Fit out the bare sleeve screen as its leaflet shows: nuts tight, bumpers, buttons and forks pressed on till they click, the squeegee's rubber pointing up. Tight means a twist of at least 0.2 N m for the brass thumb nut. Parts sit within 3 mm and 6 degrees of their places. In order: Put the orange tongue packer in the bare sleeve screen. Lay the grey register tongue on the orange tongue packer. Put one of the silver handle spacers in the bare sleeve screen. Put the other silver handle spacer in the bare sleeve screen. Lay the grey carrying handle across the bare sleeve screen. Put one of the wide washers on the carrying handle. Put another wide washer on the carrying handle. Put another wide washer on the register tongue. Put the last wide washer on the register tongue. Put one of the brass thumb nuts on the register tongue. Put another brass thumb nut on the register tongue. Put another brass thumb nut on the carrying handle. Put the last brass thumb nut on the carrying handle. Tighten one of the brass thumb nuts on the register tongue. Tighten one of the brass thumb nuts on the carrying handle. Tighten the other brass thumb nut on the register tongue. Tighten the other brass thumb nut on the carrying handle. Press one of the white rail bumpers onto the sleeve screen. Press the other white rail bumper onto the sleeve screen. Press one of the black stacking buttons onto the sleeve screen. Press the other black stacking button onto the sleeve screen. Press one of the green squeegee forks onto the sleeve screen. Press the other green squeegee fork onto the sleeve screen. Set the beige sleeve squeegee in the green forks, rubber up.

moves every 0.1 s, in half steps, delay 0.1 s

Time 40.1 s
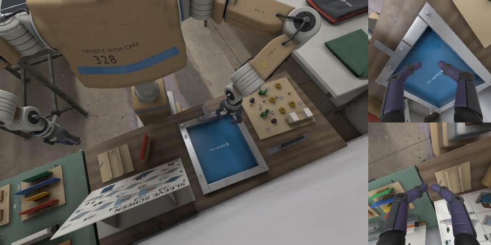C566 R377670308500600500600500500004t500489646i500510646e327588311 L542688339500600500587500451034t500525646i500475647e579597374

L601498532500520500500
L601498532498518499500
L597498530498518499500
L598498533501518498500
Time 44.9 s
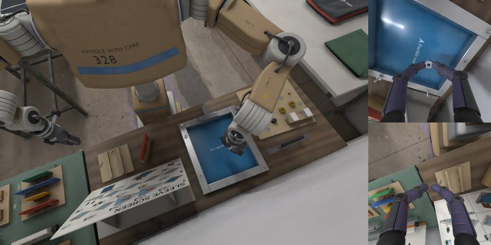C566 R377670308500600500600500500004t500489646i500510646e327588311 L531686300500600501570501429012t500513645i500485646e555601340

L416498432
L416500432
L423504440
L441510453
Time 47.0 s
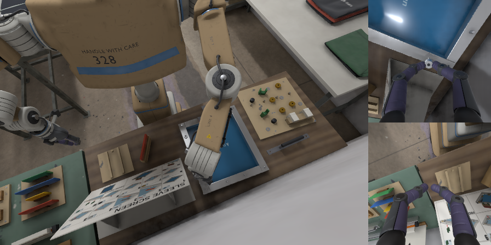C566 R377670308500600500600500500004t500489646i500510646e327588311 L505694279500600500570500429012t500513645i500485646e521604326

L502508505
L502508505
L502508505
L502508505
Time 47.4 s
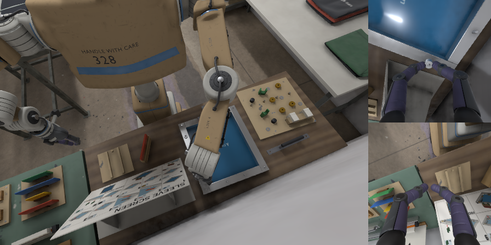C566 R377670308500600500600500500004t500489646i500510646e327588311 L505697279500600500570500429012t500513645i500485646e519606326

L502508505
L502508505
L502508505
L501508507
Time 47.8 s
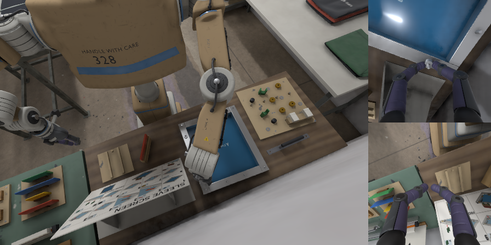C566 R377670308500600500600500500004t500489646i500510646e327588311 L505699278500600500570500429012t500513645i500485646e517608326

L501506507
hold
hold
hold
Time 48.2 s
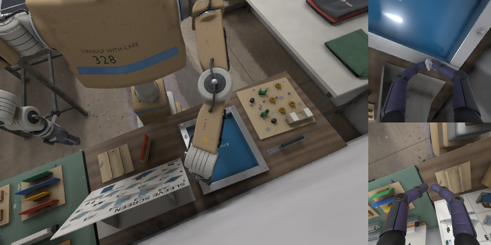C566 R377670308500600500600500500004t500489646i500510646e327588311 L505700279500600500570500429012t500513645i500485646e516608326

L502500505t500494498i500509497
L502498505t500499500i500501500
L502496505t500502500i500498500
Lt500504500i500496500
L503492508t500511500i500491500
L503482511t500512500i500489500
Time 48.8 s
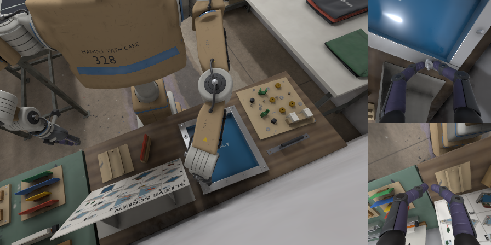C566 R377670308500600500600500500004t500489646i500510646e327588311 L505699279500600500570500429020t500518646i500481646e517608326

L509476523t500509500i500493500
L517476545t500503500i500498500
L525478565
L529482574
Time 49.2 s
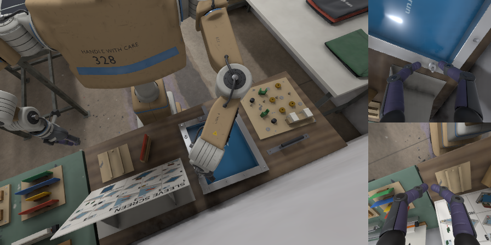C566 R377670308500600500600500500004t500489646i500510646e327588311 L508695286500600500570500429035t500526646i500475646e533607329

L528486568
L519492550
L510496528
hold
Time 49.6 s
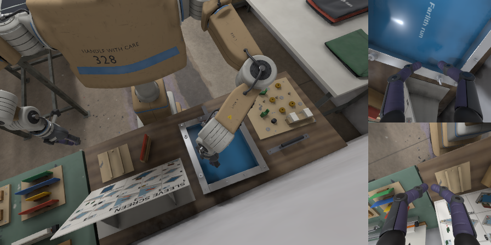C566 R377670308500600500600500500004t500489646i500510646e327588311 L513693297500600500570500429034t500526646i500475646e545608335

hold
hold
B499503496
B497512483
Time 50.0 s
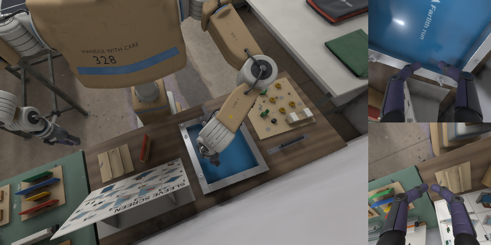C566 R377670308500600500600500499004t500489646i500510646e327588311 L513693297500600500570500429034t500526646i500475646e545608335

B495523466
B493531454
B492534451
B493529458
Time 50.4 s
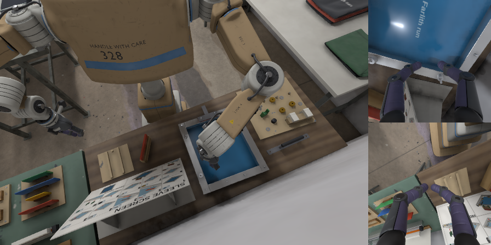C566 R379670322500600500599500487004t500489646i500510646e331588330 L513693294500600500561500420034t500526646i500475646e550608327

B496517474
hold
L493496501
hold
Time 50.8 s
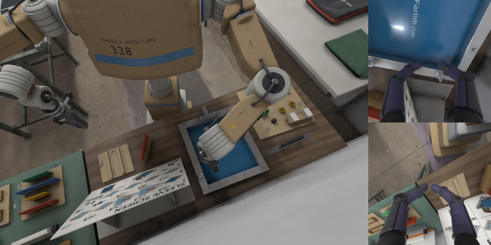C566 R380670326500600500598500482004t500489646i500510646e332589338 L512693292500600501557500418034t500526646i500475646e550607324

hold
hold
hold
hold
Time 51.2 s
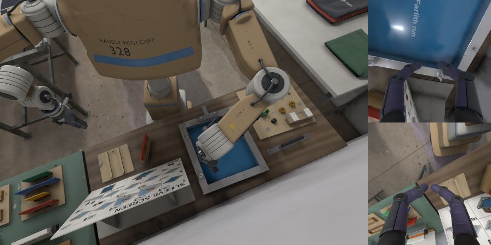C566 R380670327500600500598500482004t500489646i500510646e332588338 L512693292500600500557500418034t500526646i500475646e550608324

hold
hold
hold
L513496505
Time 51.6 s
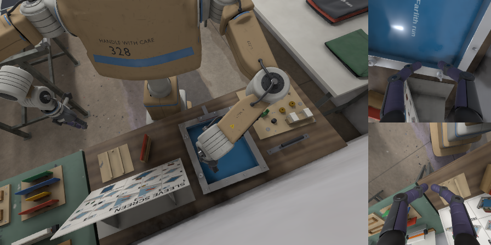C566 R380670327500600500598500482004t500489646i500510646e332588338 L512693292500600500557500418034t500526646i500475646e550608324

L533496510
L561496516500502500500
L589496524500506500500
L605494528500506500500
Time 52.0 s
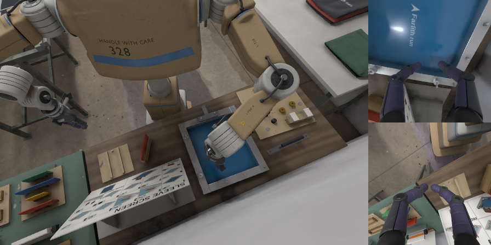C566 R380670327500600500598500482004t500489646i500510646e332588338 L524693295500600500555500417034t500526646i500475646e561607329

L610494528500506500500
L610494528500508500500
L605494528500508500500
L607494529500508500500
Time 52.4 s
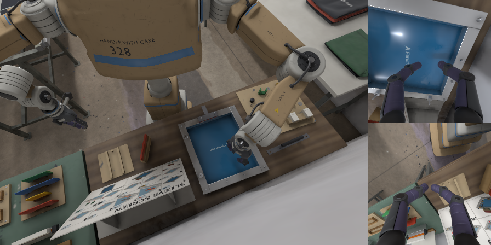C566 R380670327500600500598500482004t500489646i500510646e332588338 L548692300500600500551500414034t500526646i500475646e577604340

L607492529500510500500
L608492527500510500500
L606494526500508500500
L605494528501508498500
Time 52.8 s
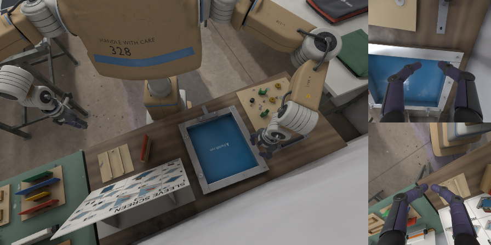C566 R380670327500600500598500482004t500489646i500510646e332588338 L572691306499600500544500410034t500526646i500475646e588601353

L605492528501508498500
L605494528500506500500
L607494529498506499500
L595496525498506499500
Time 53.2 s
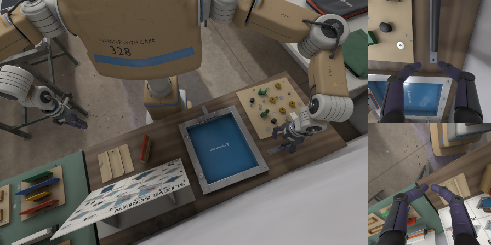C566 R380670327500600500598500482004t500489646i500510646e332588338 L592690311499600500540501409034t500526646i500475646e591599359

L577500520
L553504514499502497500
L527508509
L509508505
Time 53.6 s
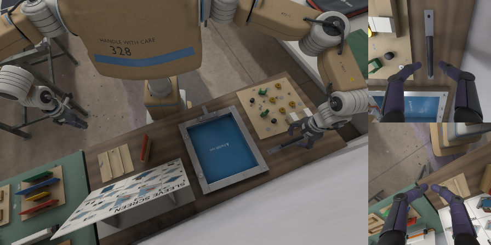C566 R381670327500600500598500482004t500489646i500510646e332588338 L607691314499600500538500407034t500526646i500475646e592599361

hold
L497498501
hold
hold
L496504503t500496500i500505500
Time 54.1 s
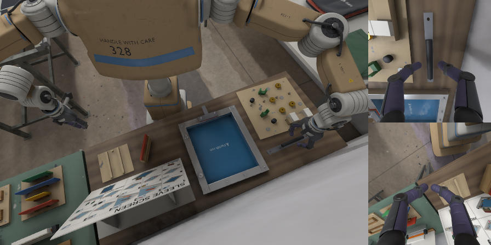C566 R380670327500600500598500482004t500489646i500510646e332588338 L608693315500600500538500407034t500526646i500475646e592600361

L493516501500502500500
L493522501t500495500
L495518502t500496500i500505500
L497510501t500496500i500505500
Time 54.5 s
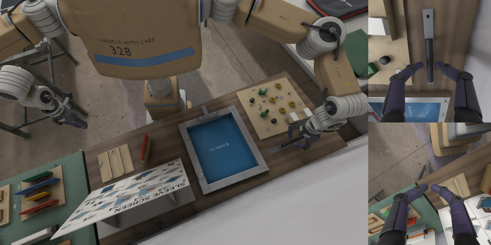C566 R380670327500600500598500482004t500489646i500510646e332588338 L607697314500600500537500407024t500520646i500480646e591602359

Lt500496500i500505500
L498498504t500496500i500505500
Lt500496500i500505500
Lt500496500i500505500
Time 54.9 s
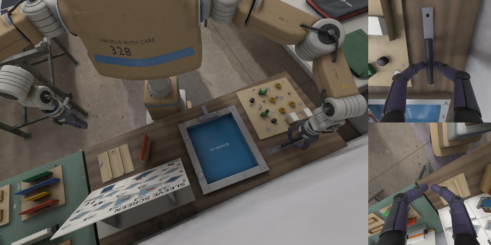C566 R380670327500600500598500482004t500489646i500510646e332588338 L607698314500600500537500407015t500516646i500485647e591602359

Lt500499500i500501500
Lt500492497i500512495
Lt500485493i500523488
L497488501t500479489i500531482
L497470501t500480490
L481458501500496500500t500479490i500530484
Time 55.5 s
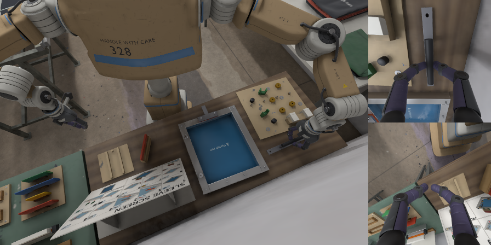C566 R381670327500600500598500482004t500489646i500510646e332588338 L607696314500600500537500407010t500514645i500488646e591601360

L454454498500488500500t500480490
L429458497500478500500
L412468495500470500500
L407478492502466501500
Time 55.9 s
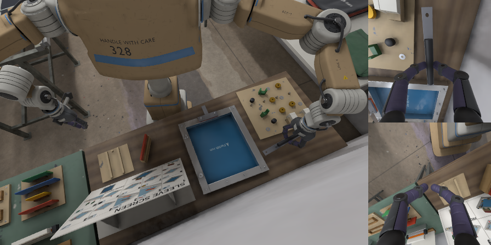C566 R380670327500600500598500482004t500489646i500510646e332588338 L596688313500600499548499412010t500514645i500488646e593598363

L412484492502464501500
L415488494502462501500
L419490496499462502500
L421490495499462502500
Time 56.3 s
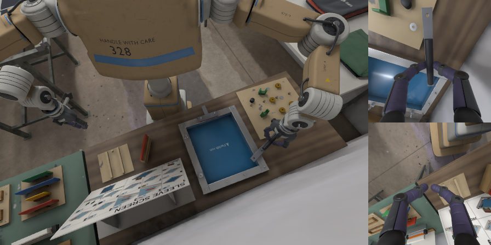C566 R380670326500600500598500482004t500489646i500510646e332588338 L578686311501600500570499428010t500514645i500488646e592599360

L428488496502464501500
L429488494502464501500
L430490495499464502500
L429490497499464502500
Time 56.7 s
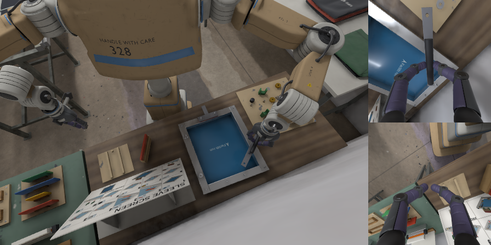C566 R380670326500600500598500482004t500489646i500510646e332588338 L560684310500600500588499453010t500514645i500488646e587602352

L430490495500464500500
L430490495502462501500
L429490494502462501500
L428490496500462500500
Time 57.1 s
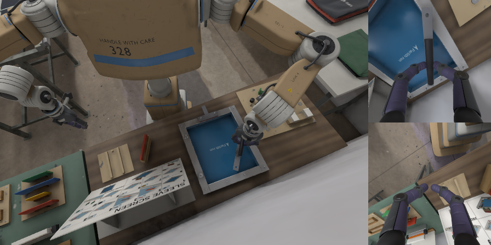C566 R380670327500600500598500482004t500489646i500510646e332588338 L545683308500600500598500479010t500514645i500488646e580601343

L428490496499464502500
L423488496499464502500
L420488494500464500500
L411488494500464500500
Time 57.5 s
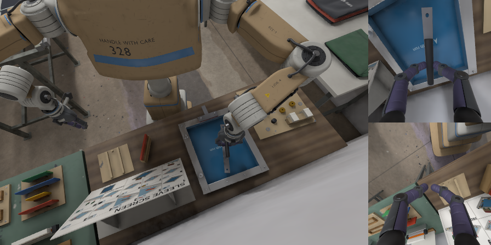C566 R380670327500600500598500482004t500489646i500510646e332588338 L528682307500600500600500506010t500514645i500488646e570599333

L406488494500464500500
L411492494500468500500
L424496494499476502500
L445500496499484502500
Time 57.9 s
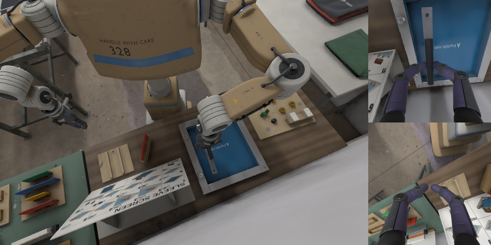C566 R380670326500600500598500482004t500489646i500510646e332588338 L509681305500600500596500529010t500514645i500488646e555598324

L475506500499492502500
L492508503
hold
L501498503500500500500
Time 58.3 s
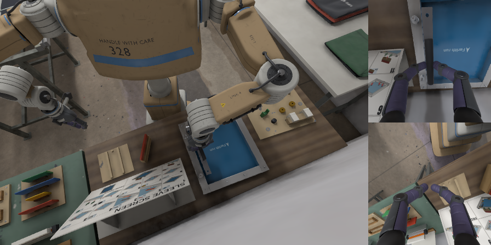C566 R380670327500600500598500482004t500489646i500510646e332588338 L505682304500600500595500533010t500514645i500488646e552600323

hold
hold
hold
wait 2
L497498501
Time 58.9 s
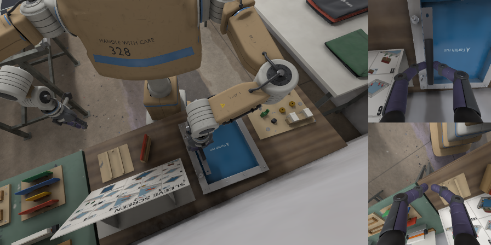C566 R380670327500600500598500482004t500489646i500510646e332588338 L505682304500600500595500533010t500514645i500488646e552600323

L488498496501500498500
L477498492
L467498490500500496500
L469498491
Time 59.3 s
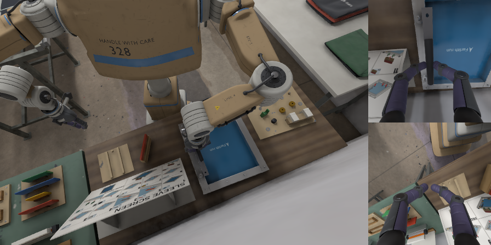C566 R380670327500600500598500482004t500489646i500510646e332588338 L501683303502600501594498533010t500514645i500488646e545600321

L479496493
L490496497
hold
hold
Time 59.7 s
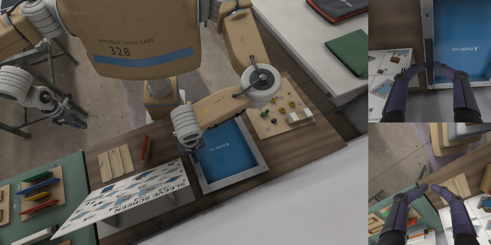C566 R380670327500600500598500482004t500489646i500510646e332588338 L497683301503600501594497533010t500514645i500488646e542599320

hold
hold
L500498504501500498500
L500500504
L501502503
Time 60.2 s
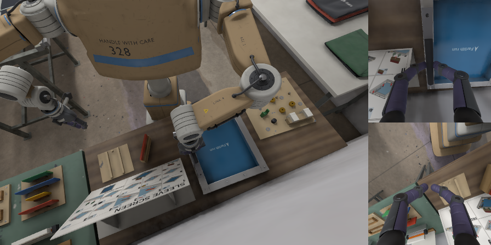C566 R380670327500600500598500482004t500489646i500510646e332588338 L497683301503600501594496533010t500514645i500488646e541599320

L503506504
L503508504
L503508504
L503510504498500499500
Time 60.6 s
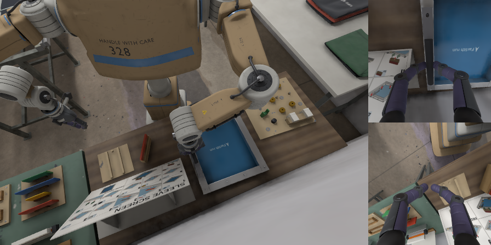C566 R380670327500600500598500482004t500489646i500510646e332588338 L497685302504600501594496533010t500514645i500488646e540601320

L501508503
L501508503
L503508504
L504504502
